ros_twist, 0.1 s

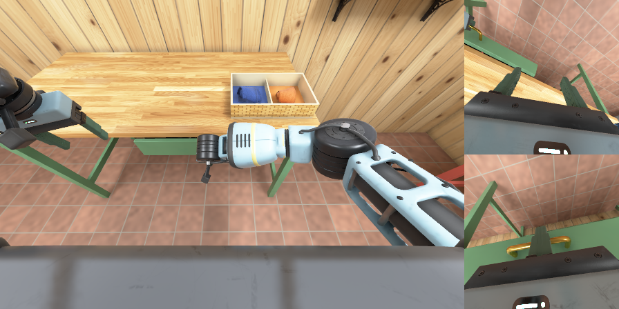R 555 67 708, 42 1 -91, -1 100 1, 0. L 453 367 955, 21 1 -98, -30 95 -5, 80. Base. Head 0 55. Camera 203 0 1246, 57 0 -82, 0 -100 0

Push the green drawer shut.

right_twist: {linear: {x: 0.020, y: -0.001, z: -0.003}, angular: {x: 0.00, y: 0.00, z: 0.00}}
right_gripper: {position: 0.000}
left_twist: {linear: {x: 0.000, y: 0.000, z: 0.000}, angular: {x: 0.00, y: 0.00, z: 0.00}}
left_gripper: {position: 0.080}
cmd_vel: {linear: {x: 0.000, y: 0.000}, angular: {z: 0.00}}
head: {pan: 0.00, tilt: 0.00}
